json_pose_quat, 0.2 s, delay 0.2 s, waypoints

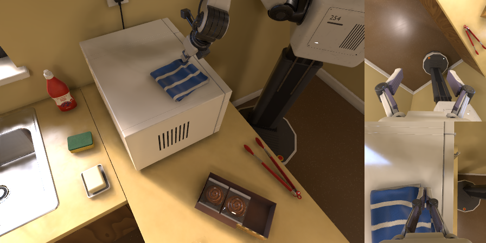R 423 -554 311, -32 -38 -87, -77 64 0, 2. L 563 247 401, 0 0 -100, 0 -100 0, 96. Camera 1034 -418 844, -54 -12 -84, -27 96 4
{"right": {"position": [0.423, -0.554, 0.311], "rotation": [0.233, 0.408, -0.876, 0.108], "gripper": 0.002}, "left": {"position": [0.563, 0.247, 0.401], "rotation": [0.000, -1.000, 0.000, 0.001], "gripper": 0.096}}

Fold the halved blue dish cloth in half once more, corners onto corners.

{"right": {"position": [0.425, -0.560, 0.311], "rotation": [0.232, 0.430, -0.865, 0.117]}, "left": {"position": [0.563, 0.247, 0.400]}}
